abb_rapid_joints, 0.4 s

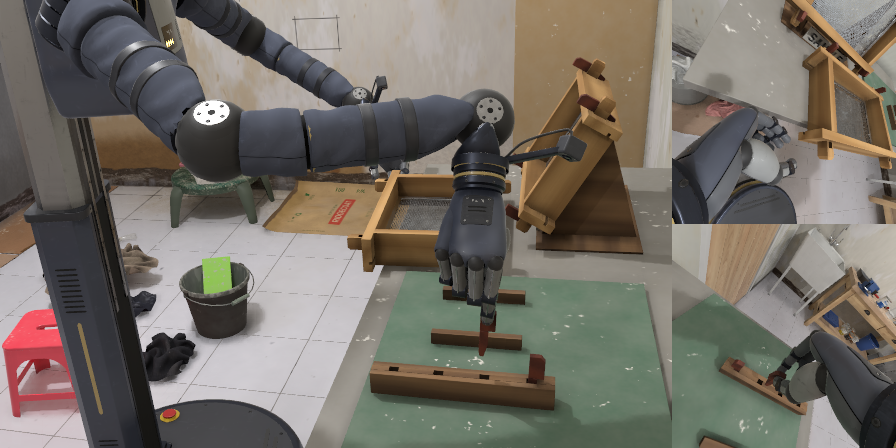R joints 57 45 -52 63 29 -104 107, 580 -519 950, -1 0 -100, -21 -98 0, 0, tips 15 36 124, 16 55 125, 7 45 63, -10 43 56, -22 41 51. L joints 27 57 -60 86 -57 34 -161, 469 197 844, -24 -90 -37, -86 3 50, 24, tips 15 -27 124, 21 -67 125, 4 -66 125, -13 -67 122, -28 -69 109. Torso joints 773. Camera 472 -1287 1413, -7 91 -41, 100 4 -8
T_ROB_R: MoveAbsJ [56.7,45.4,-51.8,63.2,29.1,-103.8,107.3], vmax, fine, tool0;
T_ROB_R: g_MoveTo 0.0;
T_ROB_R: Set_thumb [15.2,36.3,123.6];
T_ROB_R: Set_index [16.2,54.9,125.0];
T_ROB_R: Set_middle [6.7,44.9,63.1];
T_ROB_R: Set_ring [-10.2,42.9,56.2];
T_ROB_R: Set_little [-22.0,41.4,51.2];
T_ROB_L: MoveAbsJ [27.4,56.8,-59.9,85.9,-57.5,34.1,-161.0], vmax, fine, tool0;
T_ROB_L: g_MoveTo 24.2;
T_ROB_L: Set_thumb [14.9,-27.3,124.0];
T_ROB_L: Set_index [20.7,-66.8,125.4];
T_ROB_L: Set_middle [4.4,-66.3,125.2];
T_ROB_L: Set_ring [-12.6,-67.0,121.6];
T_ROB_L: Set_little [-27.5,-69.2,108.9];
Set_torso [772.6];

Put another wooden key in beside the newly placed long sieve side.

T_ROB_R: MoveAbsJ [57.1,45.8,-51.5,64.2,29.2,-105.0,107.1], vmax, fine, tool0;
T_ROB_R: Set_thumb [15.5,42.0,122.2];
T_ROB_R: Set_index [17.3,48.1,122.7];
T_ROB_R: Set_middle [6.7,44.9,63.0];
T_ROB_R: Set_ring [-10.4,43.0,56.6];
T_ROB_R: Set_little [-21.7,41.4,51.2];
T_ROB_L: g_MoveTo 24.3;
T_ROB_L: Set_thumb [15.0,-27.1,124.1];
T_ROB_L: Set_index [20.7,-66.7,125.4];
T_ROB_L: Set_middle [4.4,-66.5,125.2];
T_ROB_L: Set_ring [-12.6,-67.4,121.6];
T_ROB_L: Set_little [-27.6,-69.4,108.9];
